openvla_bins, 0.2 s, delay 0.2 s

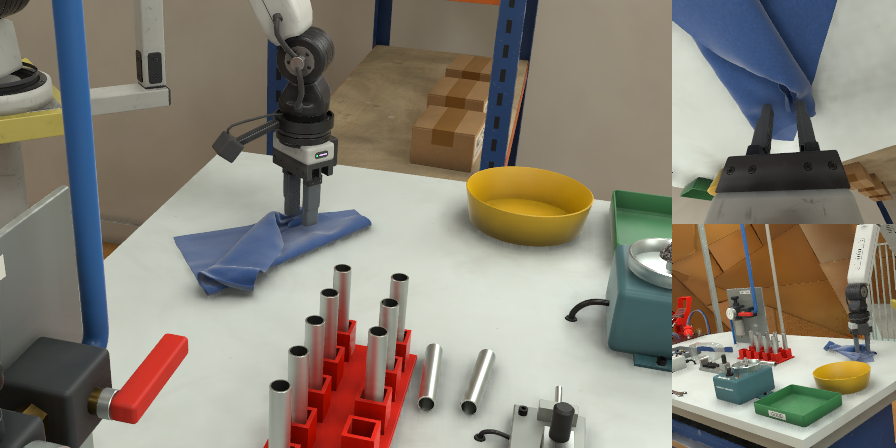R -42 -17 1067, -5 90 43, -62 -36 69, 25. Camera 1374, 4 -90 -43

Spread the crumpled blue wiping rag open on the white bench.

128 130 129 128 128 128 94
